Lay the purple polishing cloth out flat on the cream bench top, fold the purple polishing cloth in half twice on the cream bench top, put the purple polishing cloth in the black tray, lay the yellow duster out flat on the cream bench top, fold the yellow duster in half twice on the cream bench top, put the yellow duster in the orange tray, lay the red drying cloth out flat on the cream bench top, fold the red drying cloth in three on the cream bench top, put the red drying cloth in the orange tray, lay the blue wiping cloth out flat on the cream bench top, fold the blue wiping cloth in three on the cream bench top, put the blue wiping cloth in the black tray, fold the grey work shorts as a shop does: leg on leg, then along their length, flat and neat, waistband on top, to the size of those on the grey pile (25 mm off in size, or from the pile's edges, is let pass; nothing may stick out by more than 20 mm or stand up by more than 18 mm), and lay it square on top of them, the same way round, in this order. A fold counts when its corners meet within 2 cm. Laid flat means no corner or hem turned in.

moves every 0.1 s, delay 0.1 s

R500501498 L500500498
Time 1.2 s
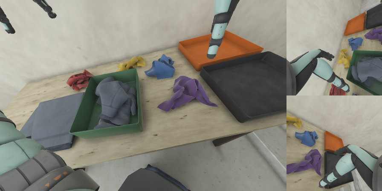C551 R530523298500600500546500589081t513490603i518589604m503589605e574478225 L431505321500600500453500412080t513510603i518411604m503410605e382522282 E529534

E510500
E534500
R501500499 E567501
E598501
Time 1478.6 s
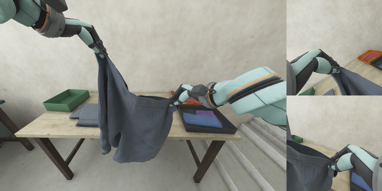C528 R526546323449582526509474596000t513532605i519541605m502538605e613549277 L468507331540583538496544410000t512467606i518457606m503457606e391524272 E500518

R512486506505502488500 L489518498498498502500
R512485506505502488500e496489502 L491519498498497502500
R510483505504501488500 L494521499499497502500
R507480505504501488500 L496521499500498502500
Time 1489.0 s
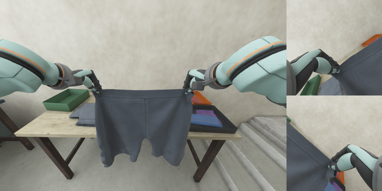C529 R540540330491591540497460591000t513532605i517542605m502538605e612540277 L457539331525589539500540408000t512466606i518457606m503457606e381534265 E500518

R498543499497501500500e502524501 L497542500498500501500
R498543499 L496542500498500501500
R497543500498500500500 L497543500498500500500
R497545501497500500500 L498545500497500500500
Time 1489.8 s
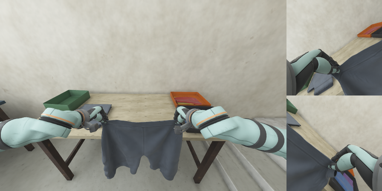C528 R538579333493594533498467594000t513532605i517542605m502538605e612563278 L456578333524591533501534406000t512466606i518457606m503457606e377552265 E500518

R499542502498501500500 L498542501498499500500
R498542504498500500500 L498542502498499500500
R499542504498501500500 L499542502498499500500e502520503
R499543503498501500500 L498543502498499500500
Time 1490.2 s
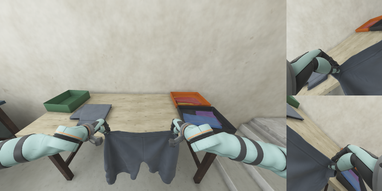C528 R537597334493595530498470595000t513532605i517542605m502538605e611574277 L455597334524592530502531405000t512467606i518457606m503457606e377562265 E500518

R499543503498501500500 L497542503498499501500
R500541502498501500500e496517495 L497540503498499501500
R500534501498500500500 L498534502498499500500
R500524501499500500500 L499524501
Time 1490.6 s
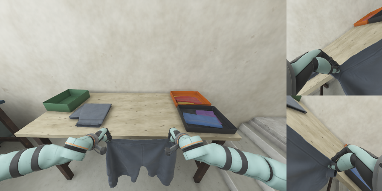C528 R536615335494596526500474596000t513532605i517542605m502538605e609583274 L454615335523593527503527404000t512467606i518457606m503457606e379571265 E500518

R500513500 L499512500
L499504499
hold
hold
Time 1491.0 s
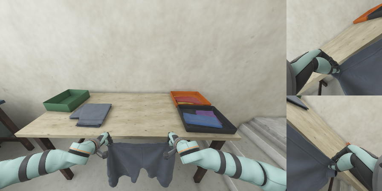C528 R536622336494596525500474597000t513532605i517542605m502538605e608587273 L454621336523594526504526404000t512467606i518457606m503457606e380575265 E500518

hold
E500510
E500534
E500562
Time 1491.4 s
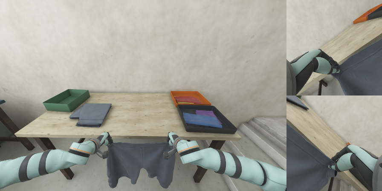C529 R536622336494596526500474597000t513532605i517542605m502538605e608587273 L454621336523594526504526404000t512467606i518457606m503457606e380575265 E500519

E500578
E500573
E500549
hold
